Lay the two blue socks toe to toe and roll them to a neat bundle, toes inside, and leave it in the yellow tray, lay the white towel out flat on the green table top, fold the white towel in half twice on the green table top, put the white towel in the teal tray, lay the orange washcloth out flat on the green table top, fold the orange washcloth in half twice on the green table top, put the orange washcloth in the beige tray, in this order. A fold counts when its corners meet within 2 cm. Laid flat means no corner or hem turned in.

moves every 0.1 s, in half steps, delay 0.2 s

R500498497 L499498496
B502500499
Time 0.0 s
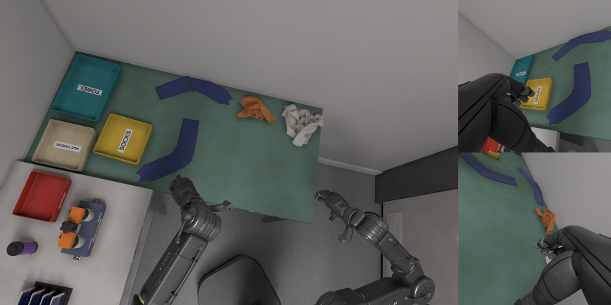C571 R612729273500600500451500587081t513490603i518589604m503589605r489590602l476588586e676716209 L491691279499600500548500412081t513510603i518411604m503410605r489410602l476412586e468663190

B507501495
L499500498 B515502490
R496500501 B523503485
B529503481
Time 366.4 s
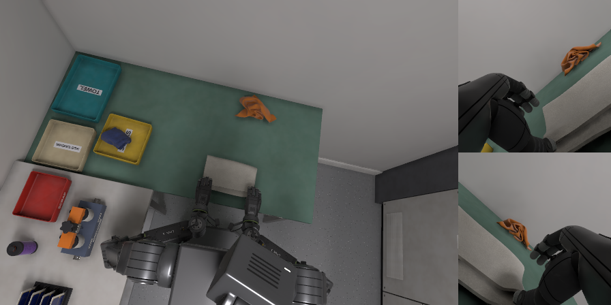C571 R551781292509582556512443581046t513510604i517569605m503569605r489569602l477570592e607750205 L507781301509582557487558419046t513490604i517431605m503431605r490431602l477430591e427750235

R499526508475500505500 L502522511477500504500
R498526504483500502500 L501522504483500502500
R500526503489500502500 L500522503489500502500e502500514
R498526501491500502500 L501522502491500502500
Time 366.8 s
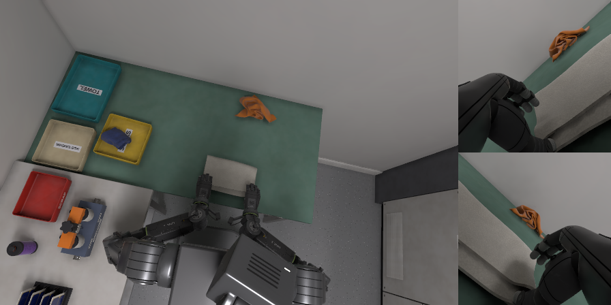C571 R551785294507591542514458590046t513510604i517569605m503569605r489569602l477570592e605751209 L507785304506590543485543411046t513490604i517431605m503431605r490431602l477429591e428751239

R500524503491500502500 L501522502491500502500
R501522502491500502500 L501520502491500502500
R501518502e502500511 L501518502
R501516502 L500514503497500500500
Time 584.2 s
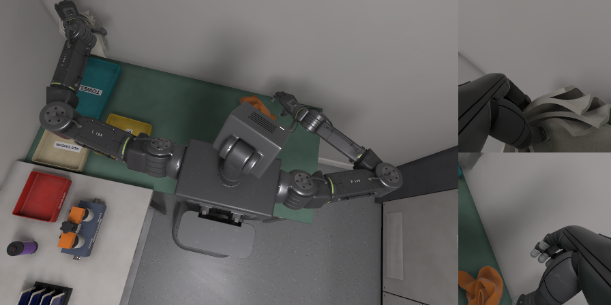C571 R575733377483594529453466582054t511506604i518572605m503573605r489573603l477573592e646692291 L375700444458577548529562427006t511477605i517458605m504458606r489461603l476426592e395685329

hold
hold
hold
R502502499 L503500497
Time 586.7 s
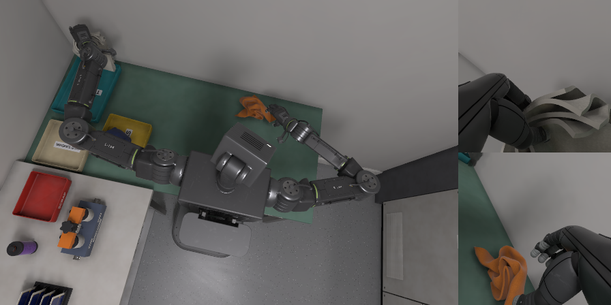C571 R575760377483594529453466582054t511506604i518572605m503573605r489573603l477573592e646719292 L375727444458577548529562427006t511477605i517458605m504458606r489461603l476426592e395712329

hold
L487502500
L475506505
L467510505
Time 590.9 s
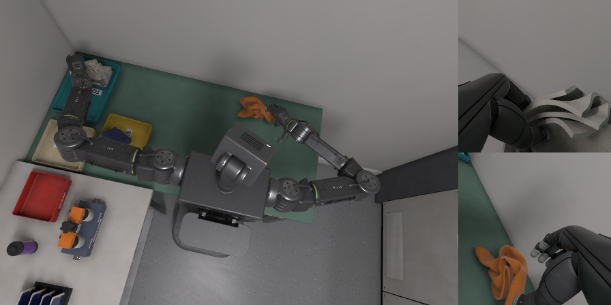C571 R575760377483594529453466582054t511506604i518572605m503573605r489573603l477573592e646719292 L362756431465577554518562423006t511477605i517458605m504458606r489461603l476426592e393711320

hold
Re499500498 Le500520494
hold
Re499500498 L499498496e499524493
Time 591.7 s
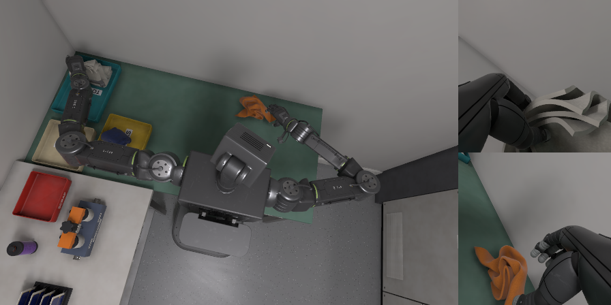C571 R575760377483594529453466582054t511506604i518572605m503573605r489573603l477573592e646719291 L362757430465577554518562424006t511477605i517458605m504458606r489461603l476426592e392717318

L481542448507508502500
L483542449505508503500
L485542449505510503500
L488544449505510503500
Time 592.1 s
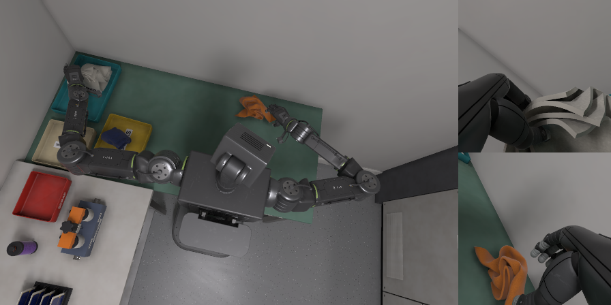C571 R575760377483594529453466582054t511506604i518572605m503573605r489573603l477573592e646719292 L358763423467574558513565425006t511477605i517458605m504458606r489461603l476426592e392723311

L491544450504510502500
L492544451504512502500
L494544453504512502500
L495542457504512502500
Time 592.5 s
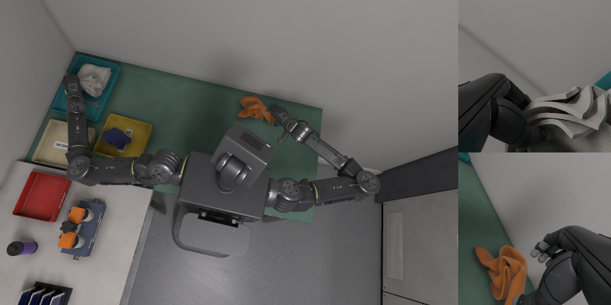C571 R575760376483594529453466582054t511506604i518572605m503573605r489573603l477573592e646719292 L356770415469572562508567426006t511477605i517458605m504458606r489461603l476426592e395737303

L498530470504510502500
hold
hold
hold
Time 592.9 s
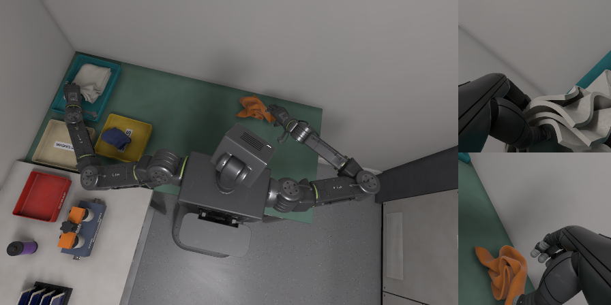C571 R575760376483594529453466582054t511506604i518572605m503573605r489573603l477573592e646719292 L355776409472571565503568427006t512477605i517458605m504458606r489461603l476426592e402750300

hold
L500498497
hold
L500500494
L502504487500506500500
L506510479499510498500
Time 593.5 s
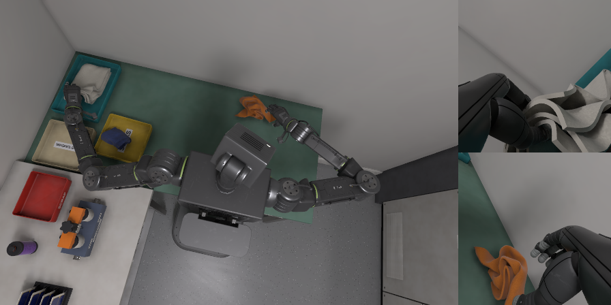C571 R575760377483594529453466582054t511506604i518572605m503573605r489573603l477573592e646719292 L355777409473570566503569427006t512477605i517458605m504458606r489461603l476426592e403752300

L505512475499514498500
L506514474500516497500
L506514474502518499500
L508514472502518499500
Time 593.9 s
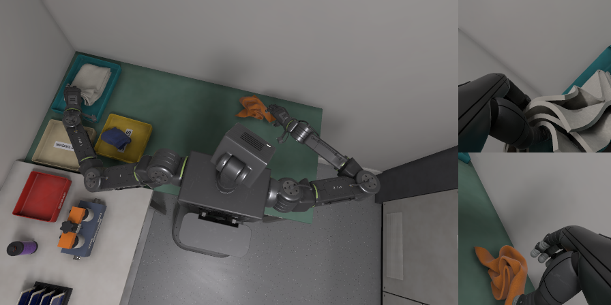C571 R575760377483594529453466582054t511506604i518572605m503573605r489573603l477573592e646719292 L355778407476571566500568427006t512477605i517458605m504458606r489461603l476426592e404753299

L508514472500518497500
L508514472500516497500
L508516472499516498500
L506514474500514500500
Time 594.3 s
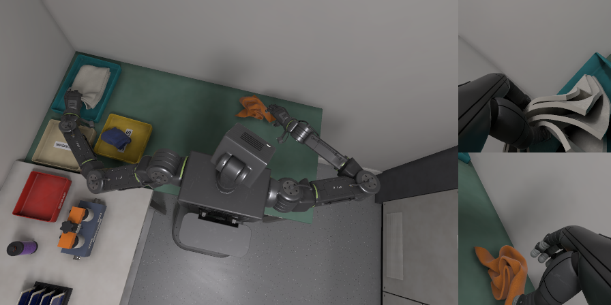C571 R575760377483594529453466582054t511506604i518572605m503573605r489573603l477573592e646719292 L357781403483571569494569428006t512477605i517458606m504458606r489461603l476426592e405756299

L503508482500510500500r501504498
hold
L502500496
hold
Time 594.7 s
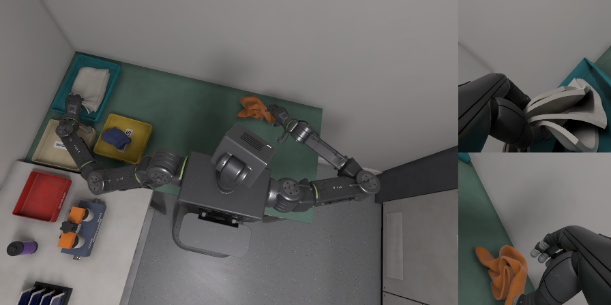C571 R575760377483594529453466582054t511506604i518572605m503573605r489573603l477573592e646719292 L358784399489571569488568428006t512477605i517457606m504458606r489461603l476426592e406756298

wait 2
L502500499t503472489i500511495m500505496r500500499
L503502500t501489496i501495500m499492499r499488501l500502500
Lt500506499i501481500m500481500r499476501l501506500
L503502500t500512499i499479499m500478500r500480500
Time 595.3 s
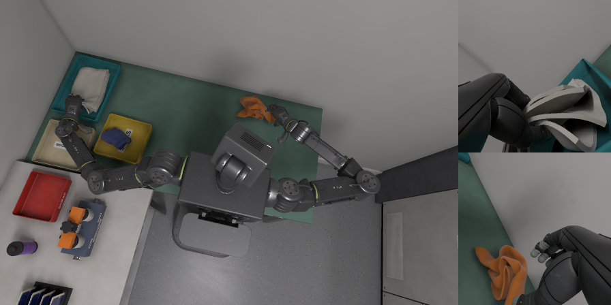C571 R575760377483594529453466582054t511506604i518572605m503573605r489573603l477573592e646719292 L358784399490571569488568428006t513476605i517457606m503458606r489461602l476426592e406756298

Lt500515500i499481498m501483499r500484499
Lt500509500i499491499m500492499r501495499
Lt500502500i500498500m500498499r501496499
Li500502500m500501500
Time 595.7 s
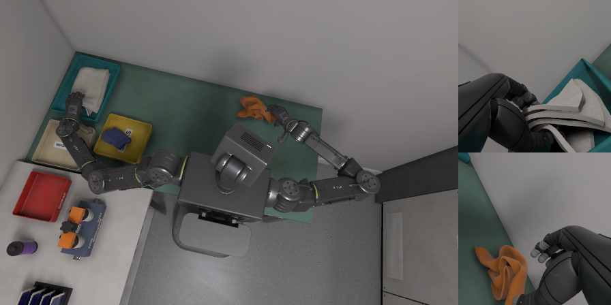C571 R575760377483594529453466582054t511506604i518572605m503573605r489573603l477573592e646719292 L358785399490571570488568428037t513485604i518436605m503436606r488438603l477432592e406757299

hold
L500494494i500501500
L501492492
L501488486
L503484482
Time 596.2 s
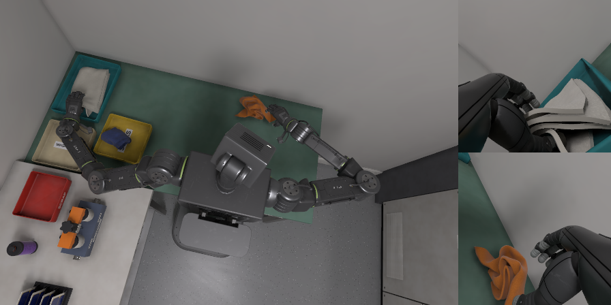C571 R575760377483594529453466582054t511506604i518572605m503573605r489573603l477573592e646719292 L358785399490571569488568428040t513487604i517434605m503434605r489434602l477432592e406757299

L505480478
L505476475
L505472475
L506472476
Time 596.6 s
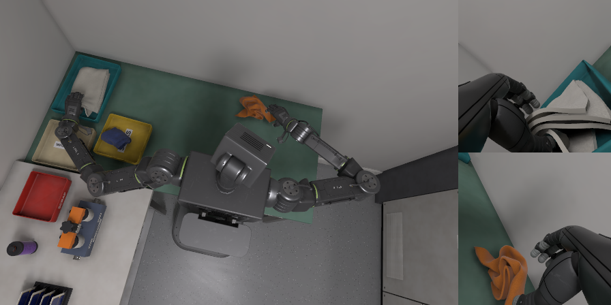C571 R575760377483594529453466582054t511506604i518572605m503573605r489573603l477573592e646719292 L358783397489571569488568428040t513487604i517434605m503434605r489434602l477432592e406756296

L506468482
L505464485
L504458486
L504452486
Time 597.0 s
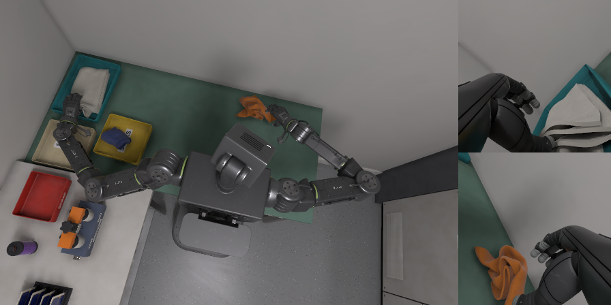C571 R575760376483594529453466582054t511506604i518572605m503573605r489573603l477573592e646719292 L359778393489571569488568428040t513487604i517434605m503434605r489434602l477432592e405754291

L505446488
L505442488e490474479
L506436489
L506436492
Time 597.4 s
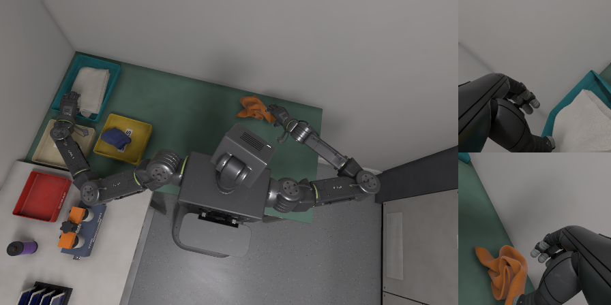C571 R575760377483594529453466582054t511506604i518572605m503573605r489573603l477573592e646719292 L360771391489571569488568428040t513487604i517434605m503434605r489434602l477432592e404750286

L506452495
L505470496
hold
hold
